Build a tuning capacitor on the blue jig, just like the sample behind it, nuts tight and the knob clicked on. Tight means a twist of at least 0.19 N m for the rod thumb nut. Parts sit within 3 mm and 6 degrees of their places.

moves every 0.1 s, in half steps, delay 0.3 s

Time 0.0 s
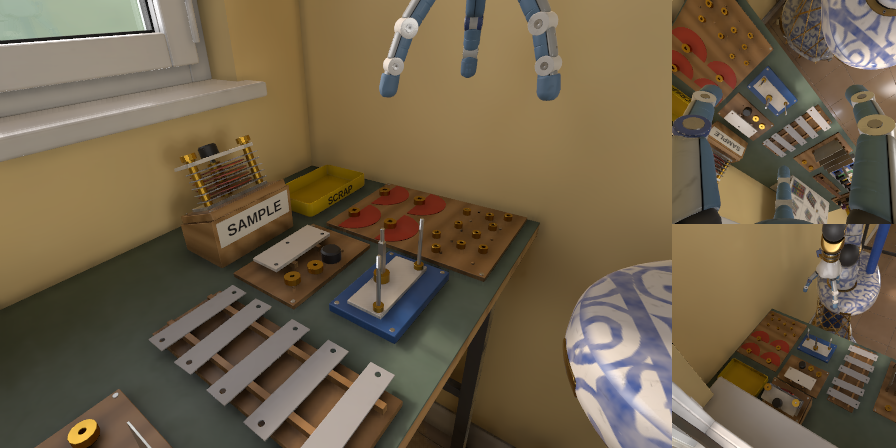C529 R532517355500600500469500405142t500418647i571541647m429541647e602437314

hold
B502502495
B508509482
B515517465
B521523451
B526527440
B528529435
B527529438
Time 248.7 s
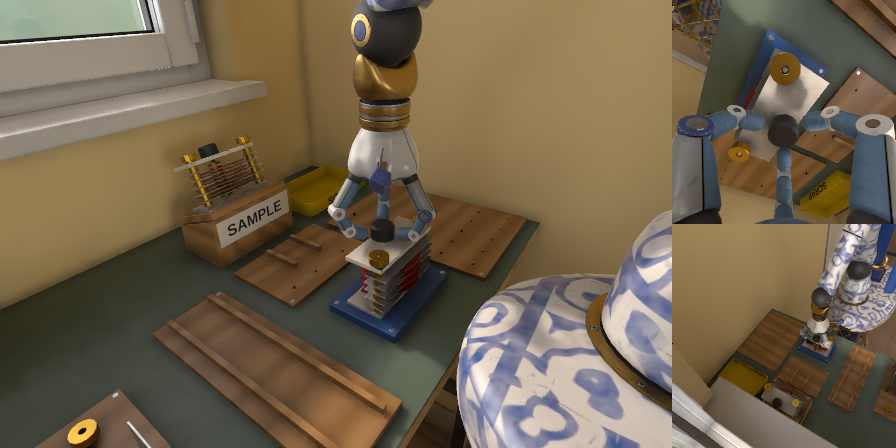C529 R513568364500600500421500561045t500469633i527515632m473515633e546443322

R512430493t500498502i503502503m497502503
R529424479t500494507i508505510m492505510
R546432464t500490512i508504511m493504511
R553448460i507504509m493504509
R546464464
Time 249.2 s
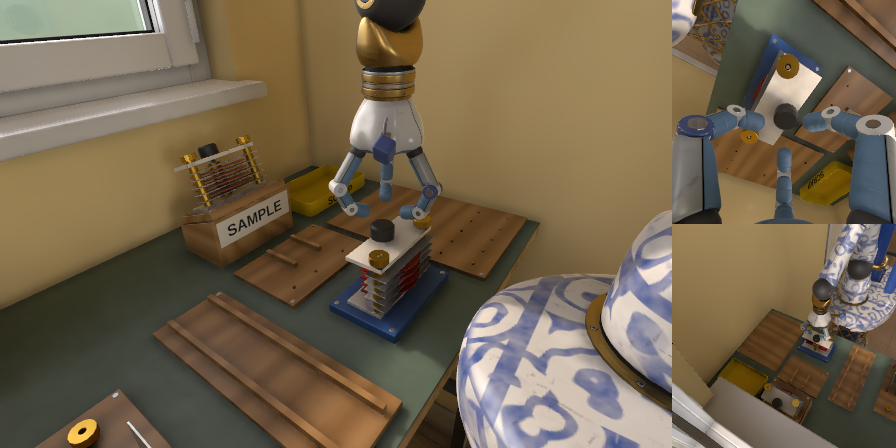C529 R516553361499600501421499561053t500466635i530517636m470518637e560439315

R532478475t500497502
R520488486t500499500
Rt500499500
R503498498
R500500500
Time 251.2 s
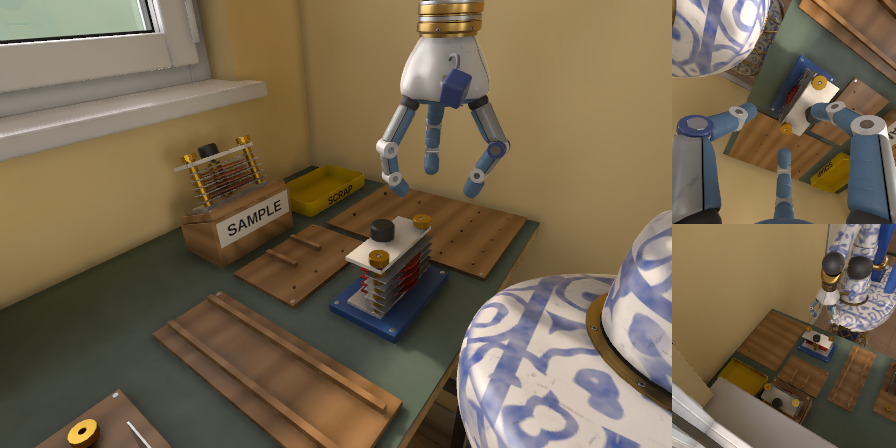C529 R527544353500600500421500561069t500457646i537521645m463522646e578438307

done
